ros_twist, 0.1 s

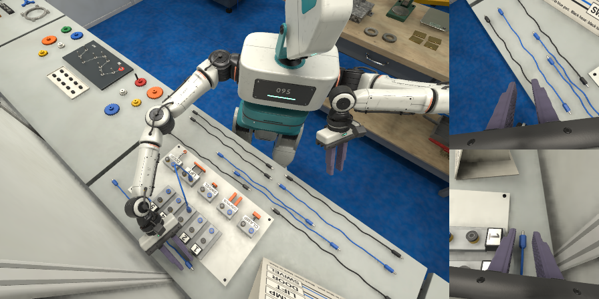R 717 -233 902, 43 59 -68, 81 -59 0, 31. L 343 219 1057, 39 28 -88, 57 -82 0, 28. Base. Camera 737 -93 1767, -48 -9 -87, -19 98 0

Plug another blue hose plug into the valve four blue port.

right_twist: {linear: {x: -0.001, y: -0.001, z: -0.005}, angular: {x: 0.00, y: 0.00, z: 0.00}}
right_gripper: {position: 0.027}
left_twist: {linear: {x: 0.000, y: 0.000, z: 0.000}, angular: {x: 0.00, y: 0.00, z: 0.00}}
left_gripper: {position: 0.028}
cmd_vel: {linear: {x: 0.000, y: 0.000}, angular: {z: 0.00}}
